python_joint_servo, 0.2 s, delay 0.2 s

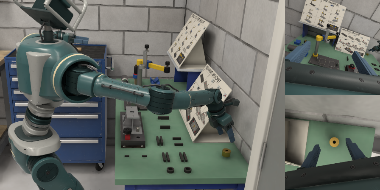R joints 83 60 -95 71 -104 56 28, 603 -478 102, 42 -13 -90, -20 -98 5, 68. L joints -1 38 56 126 -84 77 -18, 386 400 357, 87 -48 -12, -47 -88 8, 110. Torso joints 411. Base. Camera -418 -1258 750, 55 75 -36, 82 -58 4
right.servo_j([1.457, 1.045, -1.654, 1.236, -1.823, 0.984, 0.481])
right.gripper.move(0.068)
left.servo_j([-0.022, 0.659, 0.970, 2.201, -1.473, 1.342, -0.315])
left.gripper.move(0.110)
torso.move(0.411)
base.move(0.000, 0.000, 0.000)

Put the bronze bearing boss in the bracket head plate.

right.servo_j([1.353, 1.012, -1.662, 1.173, -1.872, 0.844, 0.593])
left.servo_j([-0.022, 0.657, 0.971, 2.201, -1.473, 1.342, -0.316])
